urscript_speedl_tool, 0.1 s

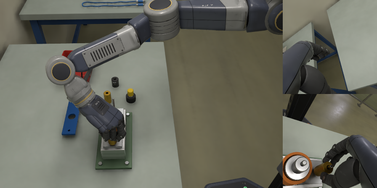R -89 642 476, 0 100 0, 90 0 -43, 16, tips 16 29 124, 24 60 126, 6 60 125, -10 40 64, -21 40 58. L 115 484 77, 0 100 0, 98 0 18, 96, tips 15 12 123, 21 -106 124, 4 -106 125, -13 -107 122, -28 -104 102. Base. Camera 760, -1 71 70, 100 1 0

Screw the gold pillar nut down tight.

speedl(in_tool([0.000, 0.000, 0.000, -0.01, 0.01, 0.48]), a=5) # right
rq_move(251) # right
set_thumb([0.007, 0.034, -0.015]) # right
set_index([-0.006, -0.021, -0.013]) # right
set_middle([0.003, -0.016, -0.009]) # right
set_ring([0.000, 0.000, -0.012]) # right
set_little([0.000, 0.000, 0.000]) # right
speedl(in_tool([0.000, 0.000, 0.000, 0.00, 0.00, 0.00]), a=5) # left
rq_move(0) # left
set_thumb([0.000, 0.000, 0.000]) # left
set_index([0.000, 0.000, 0.000]) # left
set_middle([0.000, 0.000, 0.000]) # left
set_ring([0.000, 0.000, 0.000]) # left
set_little([0.000, 0.000, 0.000]) # left
set_base([0.000, 0.000, 0.00])
